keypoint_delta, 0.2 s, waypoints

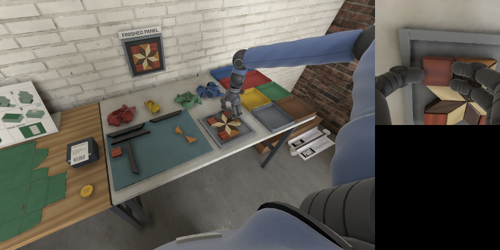R 260 705 728, 0 100 0, 45 0 -89, 40, tips 0 -32 159, 15 31 160, -15 31 160. Camera 1533, 0 75 67, 100 0 0

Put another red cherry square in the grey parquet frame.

R500500499506501487492501513t500516492i500487495m500487495
